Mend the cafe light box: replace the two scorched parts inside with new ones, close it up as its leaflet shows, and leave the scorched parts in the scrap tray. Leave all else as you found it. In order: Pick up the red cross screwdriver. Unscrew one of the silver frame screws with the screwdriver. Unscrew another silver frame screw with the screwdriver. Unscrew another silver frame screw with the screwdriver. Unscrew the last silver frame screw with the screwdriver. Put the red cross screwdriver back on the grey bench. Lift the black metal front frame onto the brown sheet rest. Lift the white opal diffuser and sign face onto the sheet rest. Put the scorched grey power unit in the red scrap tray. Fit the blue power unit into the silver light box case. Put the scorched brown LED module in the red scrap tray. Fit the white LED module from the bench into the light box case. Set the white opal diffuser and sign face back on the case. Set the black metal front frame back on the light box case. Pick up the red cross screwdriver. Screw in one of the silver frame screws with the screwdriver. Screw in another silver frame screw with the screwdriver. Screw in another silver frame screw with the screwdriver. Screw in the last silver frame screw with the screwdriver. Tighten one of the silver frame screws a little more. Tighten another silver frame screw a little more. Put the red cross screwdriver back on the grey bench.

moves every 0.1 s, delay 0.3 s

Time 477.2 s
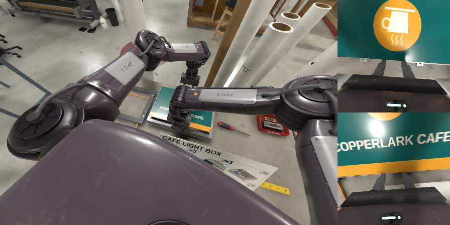C561 R513653314503600509596500471045e570548280 L532653377498600491405500530042e484555335 E532560

E498499
E484496
E461492
E444489
E446489
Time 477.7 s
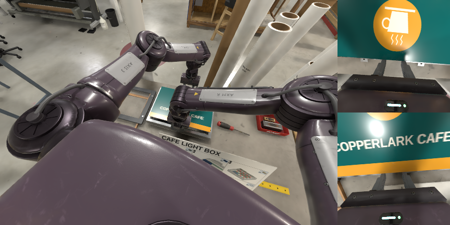C561 R511653314503600509596500472045e568548281 L529654378497600491404500528042e481555335 E531560

hold
hold
hold
hold
hold
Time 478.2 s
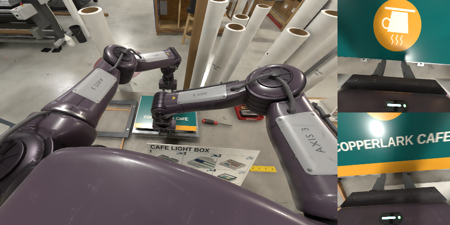C558 R493654314501600509600500495045e556548295 L496654380499600490400500506042e459556327 E518557

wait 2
R502498502
R503498502501500501500 L501499494499500501500
hold
R502499502 L502500494499500501500
hold
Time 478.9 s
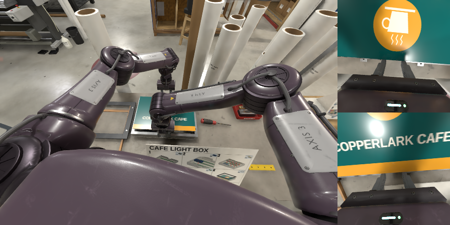C558 R493654314500600509600500495045e556549295 L496654380499600490400500505042e460556327 E517557

hold
hold
R501499502 L499500494
R501505502e501508500 L500506494e507512498
R501512502e501515500 L500513494e507519498
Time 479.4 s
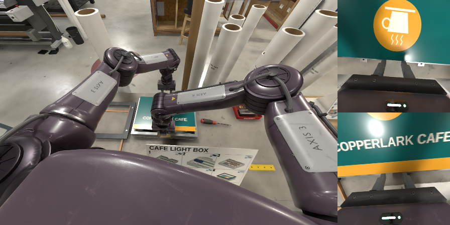C558 R493654314500600509600501495045e556549295 L496655380498600490400499505042e461557326 E517557

R501514502e501517500 L500516494e507520499
R501510503e501511500 L500510495e507515499
L500503494
hold
hold
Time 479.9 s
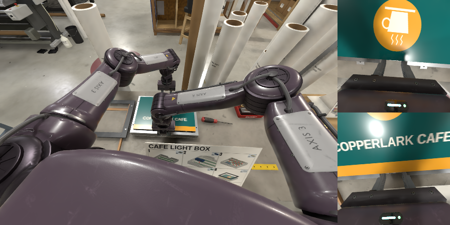C558 R493654314500600509600501495045e556549295 L496655380498600490400499505042e461556326 E517557

hold
hold
R501499502 L500500494
R501502502e501504500 L500503494e507508498
R501506502e501509500 L500507494e507513498
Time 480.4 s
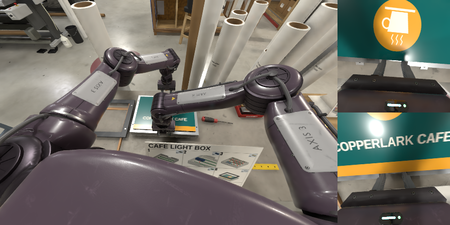C558 R493654314500600509600501495045e556549295 L496655380498600490400499505042e461557327 E517557

R501506502e501509500 L500507494e507513499
hold
hold
hold
hold
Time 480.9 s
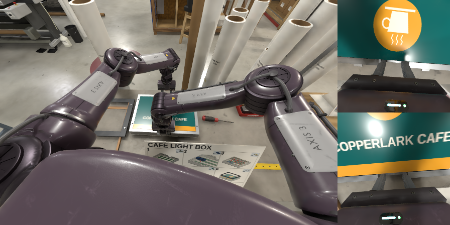C558 R493654314500600509600501495045e557549295 L496654380498600490400499505042e461557327 E517557

R501499501 L500500495
R501499500 L500500496
R501499499 L500499498
R501498497 L500499500
R501498496 L500499501
R500499495 L500499500
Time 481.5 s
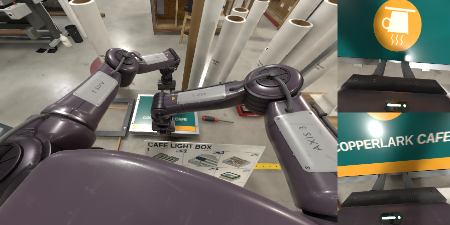C558 R493654314500600510600501495045e557549295 L496655381498599490400499505042e462557326 E517557

R500497495 L499496500
R500494496 L499493499
R501489498 L499488497
R501485499 L500484496
R500481499 L500480496
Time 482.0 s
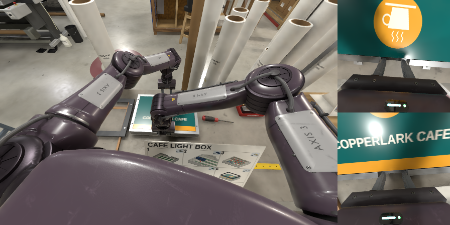C558 R493653313500599510600501495045e557548295 L496654382498599489400499505042e465558326 E517557

R500480499 L500479495
R501487499 L500486496
hold
R500499499
hold
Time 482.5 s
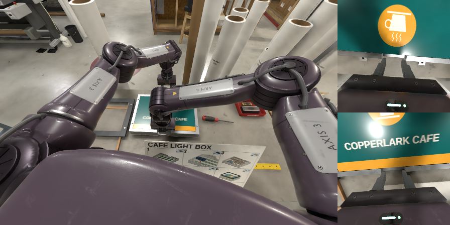C558 R493644313500599510600501495045e559544295 L496645382498599490400499505042e462552327 E517557

hold
L499499496
hold
hold
hold
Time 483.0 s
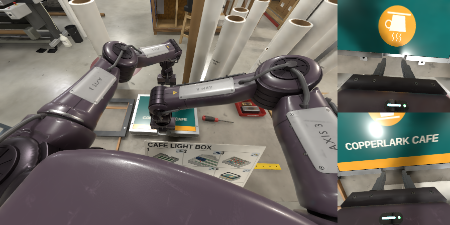C558 R493644313500599510600501495045e558543295 L496645382498599489400499505042e462552327 E517557

R500497499 L500497497
R500491499e500491500 L500491497e506493499
R501483499e500482500 L500482497e505485499
R501476498e502479500 L500475496e504481499
R500475497e502479500 L500474496e505481499
R500478498e501480500 L499477497e506483499
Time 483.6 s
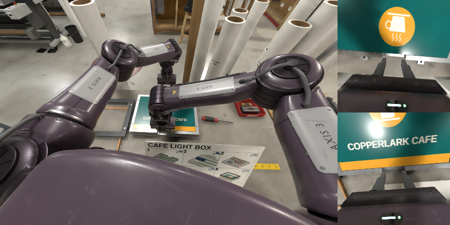C558 R493643313500599510600501495045e558542294 L496644382498599489400499505042e462551327 E517557

R501481499e501482500 L499481497e506485499
R501483499e501484500 L499483497e506486499
R501483499e501484500 L500483497e507487499
R501487499e500485500 L500487496e508489498
hold
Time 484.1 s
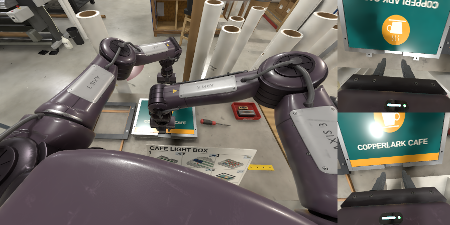C558 R493642313500599510600501495045e559542295 L496643382498599489400499505042e461550327 E517557

hold
hold
hold
L500498497
R501499498500500500503 L499498496500500500506
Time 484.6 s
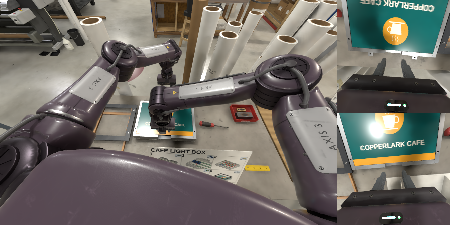C558 R493644313500599510600501495045e558543295 L496645382498599489400499505042e462552327 E517557

R503500500500501500500 L495499496500501500500
R506502503 L490500496501501500500
R508504507499502501500 L483502496501502500500
R511505510499503501500 L477504494501503500500
R517506513499504500500 L470505493502504500500
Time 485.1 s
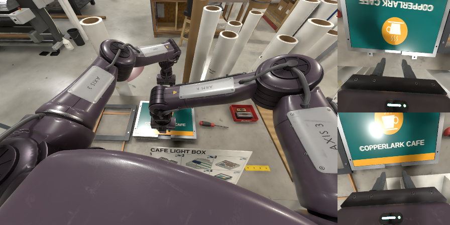C558 R494644314500600510600501494048e559543295 L494645382498599490400499506048e458551327 E517557

R520507516498505500500 L464506493502505499500
R522508519498506500500 L459509492502505499500
R524509521498506500500 L456511491502505500500
R526510521498506501500 L455510491502506500500e464498493
R526511521498506501500e507506499 L454509492502506499500
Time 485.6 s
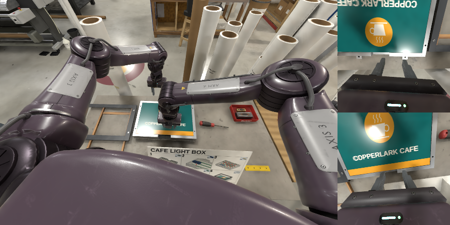C558 R504649324500600506599501485048e564546294 L474650379498600494401499515048e438549328 E517557

R526510520498506500500 L455509493502506499500
R523508521498505500500 L456510494503506500500
R522510518498505500500 L459512492502505500500
R520508517499505500500 L464508494502504499500e477510489
R517506513499504500500 L472505495502504500500
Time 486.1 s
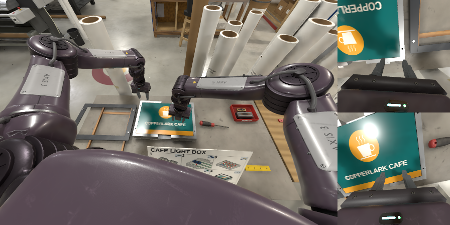C558 R516654335500600502597501475048e568548294 L451655376499600498403499526048e418547322 E517557

R512505510500503500500 L478504495501503500500
R509504505500502500500 L487502496501502500500
R506501503 L492500497501501500500
L496499498
R501499499
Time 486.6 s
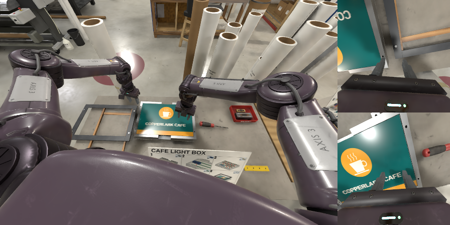C558 R524660342500600500595500469048e568553294 L437661374500600500405500532048e408552316 E517557

hold
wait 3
L501499499
hold
L501498499
hold
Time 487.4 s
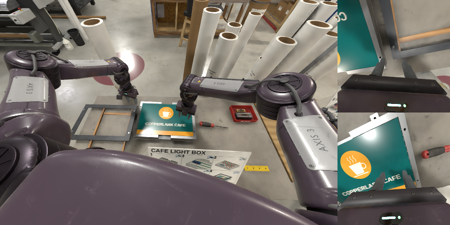C558 R525660343500600500595500468048e568553294 L436661374500600501405500532048e407552316 E517557

hold
B500501500
B499504503
B498511509
B496521517
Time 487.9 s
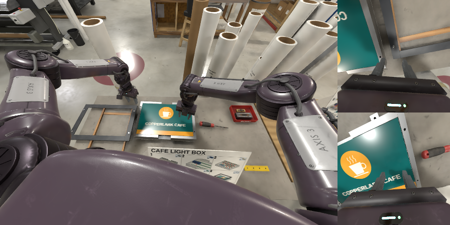C558 R525660343500600500595500468048e568553294 L436661374500600501405500532048e407552316 E517557

B494531525
L495501499 B492539531
B490545535
B489548538
B489550540
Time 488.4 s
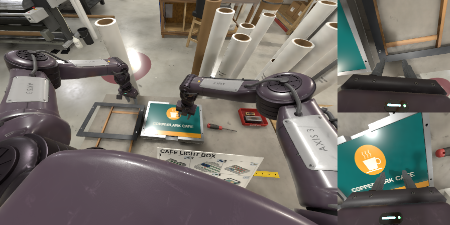C558 R523660343500600500595500468048e566553294 L435661374499600501405499532048e405552316 E517557

B490549540
B490546537
B491542534
B492536529
B494528522
